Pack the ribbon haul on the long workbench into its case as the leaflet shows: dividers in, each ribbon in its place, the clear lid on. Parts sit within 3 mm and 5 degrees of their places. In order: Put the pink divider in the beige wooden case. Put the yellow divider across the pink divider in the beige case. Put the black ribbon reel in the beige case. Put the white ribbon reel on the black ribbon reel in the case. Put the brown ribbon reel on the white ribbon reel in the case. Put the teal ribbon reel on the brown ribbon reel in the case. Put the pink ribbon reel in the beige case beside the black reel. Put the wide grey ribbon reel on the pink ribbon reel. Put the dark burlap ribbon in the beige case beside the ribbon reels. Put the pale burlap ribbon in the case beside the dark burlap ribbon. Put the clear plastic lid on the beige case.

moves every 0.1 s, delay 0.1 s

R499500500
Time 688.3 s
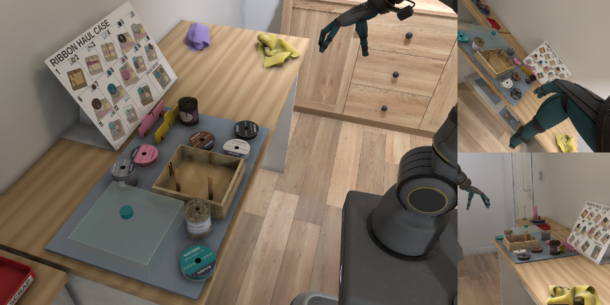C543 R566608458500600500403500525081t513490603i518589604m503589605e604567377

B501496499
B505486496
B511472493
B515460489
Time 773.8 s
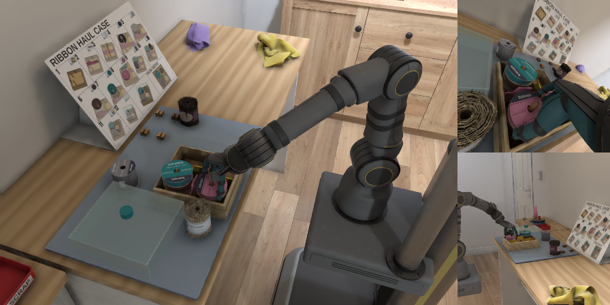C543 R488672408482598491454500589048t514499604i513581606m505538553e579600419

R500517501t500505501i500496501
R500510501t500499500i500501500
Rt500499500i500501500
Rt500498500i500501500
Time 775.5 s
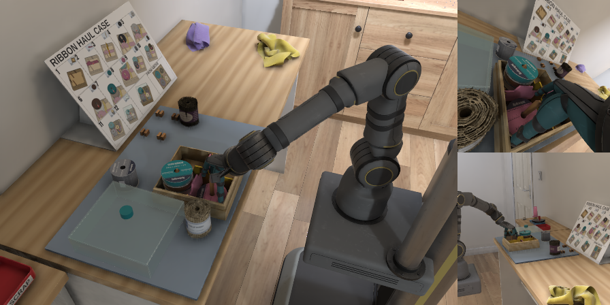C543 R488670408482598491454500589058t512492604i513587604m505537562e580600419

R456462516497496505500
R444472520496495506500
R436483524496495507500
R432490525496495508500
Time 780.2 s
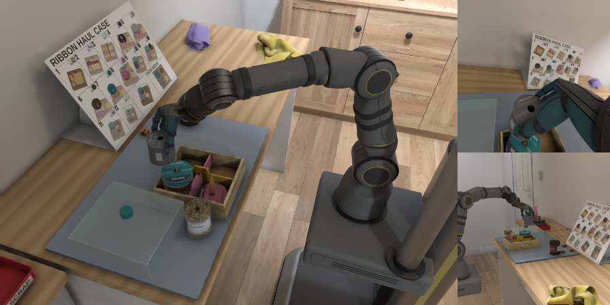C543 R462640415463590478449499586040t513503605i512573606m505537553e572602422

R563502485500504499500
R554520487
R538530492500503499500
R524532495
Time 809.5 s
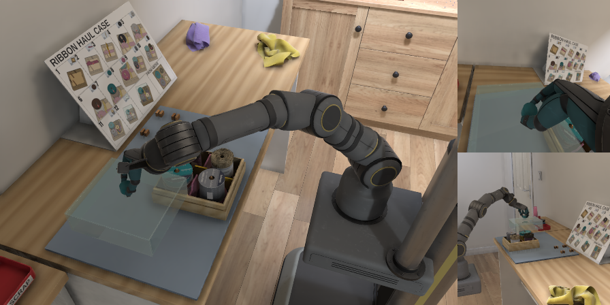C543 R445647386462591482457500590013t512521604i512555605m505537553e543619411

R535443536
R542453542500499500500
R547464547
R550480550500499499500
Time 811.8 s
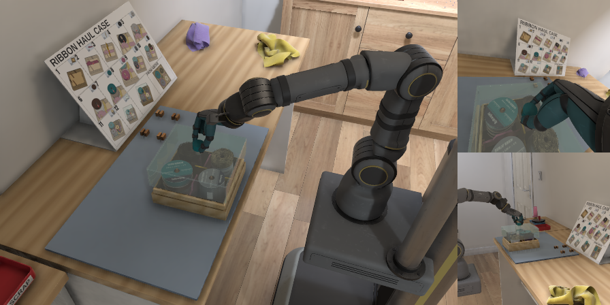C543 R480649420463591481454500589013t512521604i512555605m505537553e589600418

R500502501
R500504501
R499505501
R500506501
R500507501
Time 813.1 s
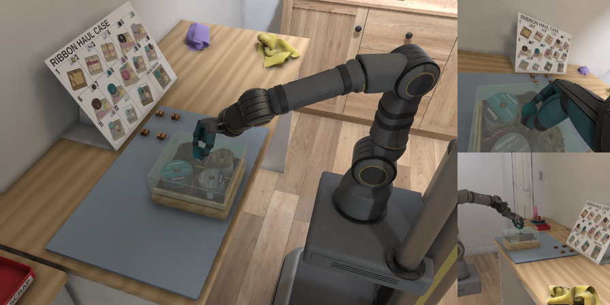C543 R480655421463591481455500589013t512521604i512555605m505537553e588600419

R500504501
hold
R500502501
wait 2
Rt501509498i501491498
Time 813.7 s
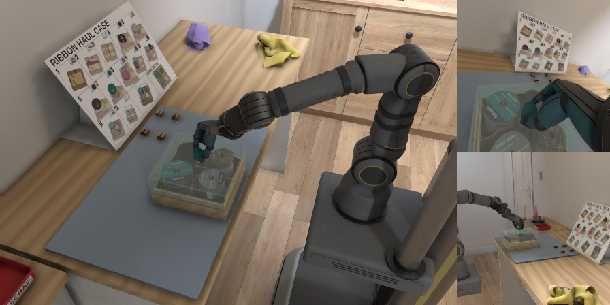C543 R480656421463591481455500589014t513520604i512556605m505537553e588600419

Rt499500500i500500501
Rt500499500i500501500
R499501501t500498500i500501500
Rt500498500i500502499
Rt500498500i500502500
Rt500492500i500509500m500499504
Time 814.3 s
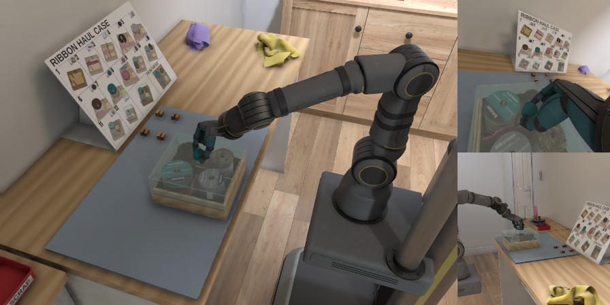C543 R480656421463591481455500589018t512518604i512558605m505537553e588600419

R500497501t500492500i500510500m500499506
R501487501m500499506
R502473501m500500505
R508457501m500500504
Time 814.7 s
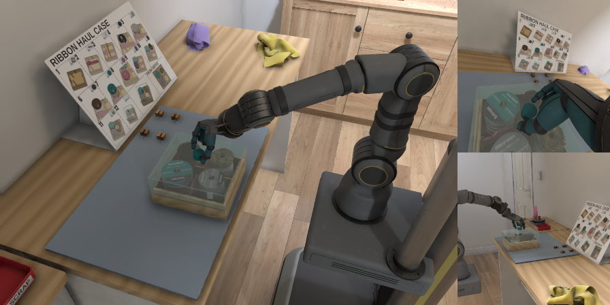C543 R480655421463591481455500589029t512510605i512568605m505536559e588600419

R514445501
R520438501
R523437501
R522445501
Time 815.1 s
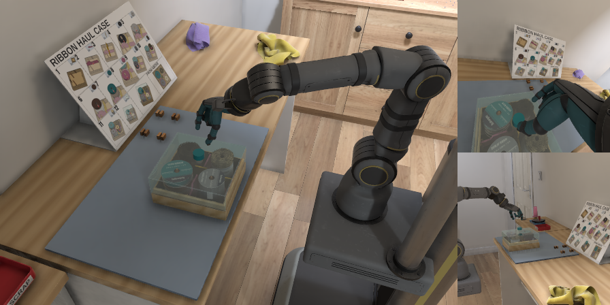C543 R485638421463591481455500589030t512510604i512568605m505536562e593600417

R518456501
R511472501
R505485501
hold
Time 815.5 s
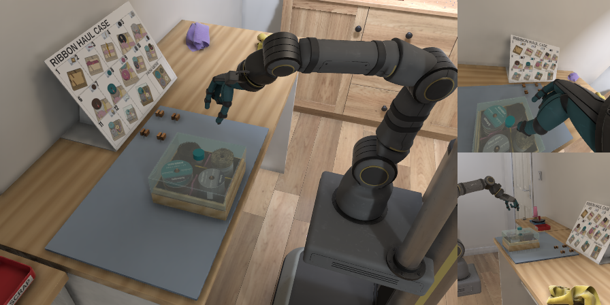C543 R490625421463591481455500589030t512510604i512568605m505536562e597601417

hold
hold
hold
hold
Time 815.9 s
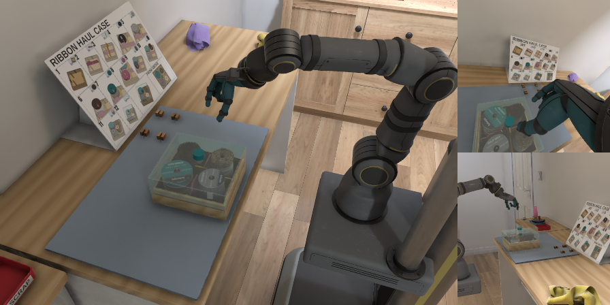C543 R490624421463591481455500589030t512510604i512568605m505536562e598601417

hold
hold
hold
hold
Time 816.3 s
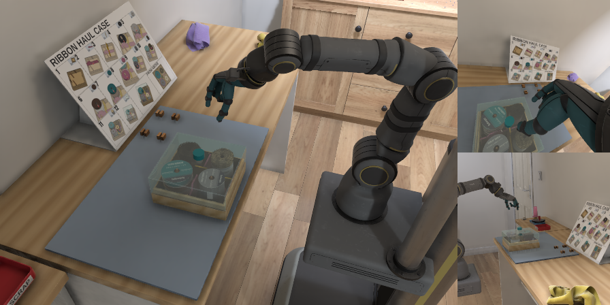C543 R490624421463591481455500589030t512510604i512568605m505536562e597601417

hold
hold
hold
hold
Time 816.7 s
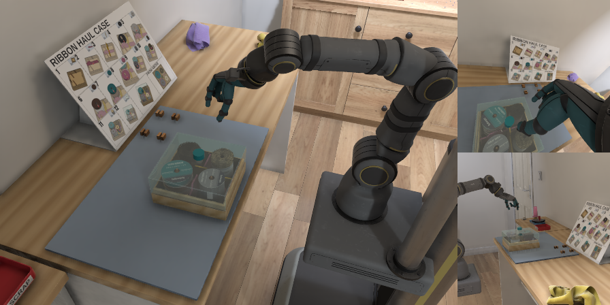C543 R490624421463591481455500589030t512510604i512568605m505536562e597601417

done
